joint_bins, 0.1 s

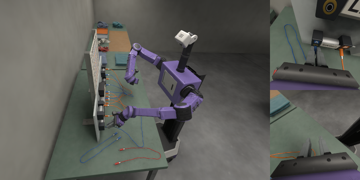R joints 118 39 56 115 62 147 142, 329 -242 143, -52 -53 -67, -71 70 0, 28. L joints 114 36 47 95 -115 -36 -96, 680 166 101, 72 -15 -67, -21 -98 0, 10. Torso joints 742. Base. Camera 771 780 954, -31 -71 -64, -94 33 8

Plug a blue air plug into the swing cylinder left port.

128 128 128 127 128 128 127 77 127 125 128 123 131 130 125 0 128 128 128 128
